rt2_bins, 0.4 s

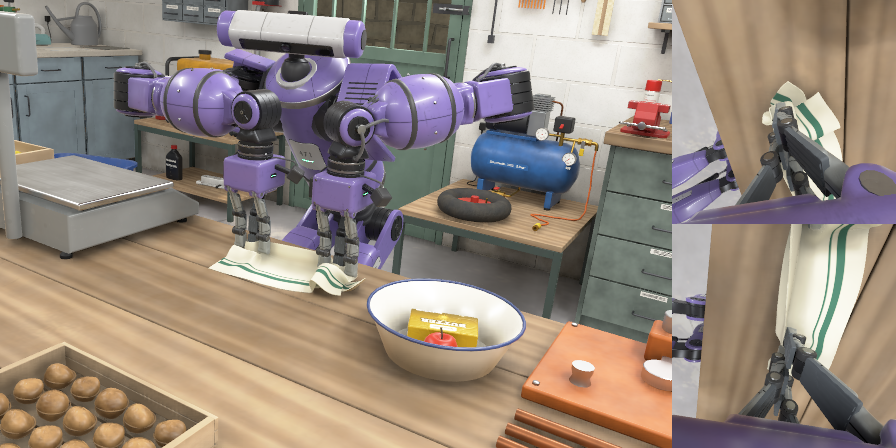R 529 188 837, 0 0 -100, 100 8 0, 0. L 512 368 837, 0 0 -100, 100 7 0, 0. Camera 1435 913 1264, -81 -49 -31, -53 84 7

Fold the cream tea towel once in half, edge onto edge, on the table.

0 126 128 129 129 117 128 255 126 127 128 128 116 128 255
